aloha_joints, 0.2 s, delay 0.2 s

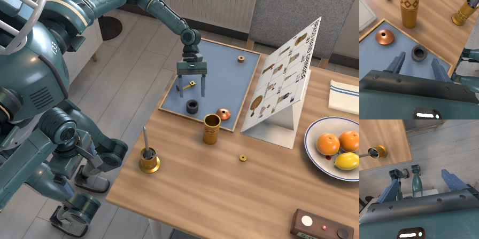R joints 107 60 -78 123 -68 107 -112, 340 -230 1020, 0 0 -100, 0 -100 0, 110. L joints 64 73 -80 96 122 -49 -64, 481 283 816, 26 -66 -71, -93 -37 0, 69. Torso joints 305. Base. Camera 727 -552 1843, -20 56 -81, 94 33 0
[1.123, 1.266, -1.390, 1.672, 2.127, -0.860, -1.121, 0.63, 1.868, 1.039, -1.367, 2.147, -1.181, 1.864, -1.960, 1.00, 0.305, 0.000, 0.000, 0.000]

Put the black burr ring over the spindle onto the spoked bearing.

[1.089, 1.193, -1.407, 1.647, 2.085, -0.797, -1.100, 0.53, 1.868, 1.040, -1.367, 2.148, -1.181, 1.864, -1.959, 1.00, 0.305, 0.000, 0.000, 0.000]
